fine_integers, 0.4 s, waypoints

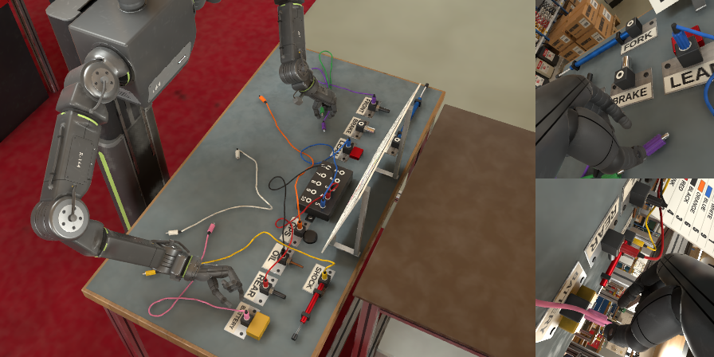R 484 -353 65, 81 -44 -39, 48 88 0, 11, tips 13 22 105, 13 56 106, 5 36 62, -9 33 56, -18 33 50. L 423 337 52, 0 1 -100, -89 -46 0, 13, tips 13 -22 105, 13 -57 105, 5 -37 62, -9 -34 55, -17 -33 50. Base. Camera 900 -897 1381, -31 55 -78, 89 46 -3
48447,-35288,6466,4902,19282,-3274,1140,1267,2230,10458,1286,5643,10562,495,3616,6205,-865,3348,5585,-1788,3266,4978,42340,33702,5192,-26862,16235,80,1256,1311,-2152,10456,1292,-5663,10534,482,-3673,6244,-875,-3400,5550,-1744,-3266,4959,0,0,0

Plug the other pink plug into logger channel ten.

40765,-31772,8281,7943,21230,-3879,1118,1276,2160,10436,1207,5635,10566,471,3641,6157,-868,3340,5586,-1741,3277,4909,42331,33706,5188,-26862,16234,81,1268,1294,-2134,10423,1220,-5704,10532,471,-3676,6179,-879,-3449,5515,-1769,-3311,4934,-7,-15,1
